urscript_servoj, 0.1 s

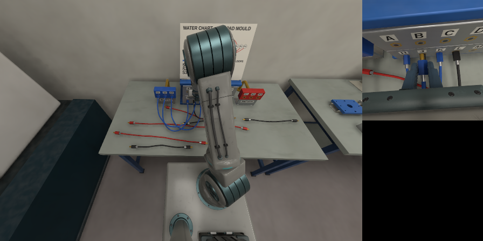R joints -29 30 -26 121 -61 -7 75, 607 49 947, 57 -2 -82, -3 -100 0, 19. Torso joints 538. Base. Head 0 55. Camera -4 150 1539, 57 0 -82, 0 -100 0
servoj([-0.5105, 0.5187, -0.4615, 2.1181, -1.0724, -0.1229, 1.3022])
rq_move(212)
set_torso([0.538])
set_base([0.000, 0.000, 0.0000])
set_head([-0.0014, 0.9613])

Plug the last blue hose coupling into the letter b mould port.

servoj([-0.4594, 0.5109, -0.4029, 2.0993, -1.1085, -0.0934, 1.3233])
rq_move(255)
set_base([0.000, 0.000, 0.0001])
set_head([-0.0014, 0.9600])
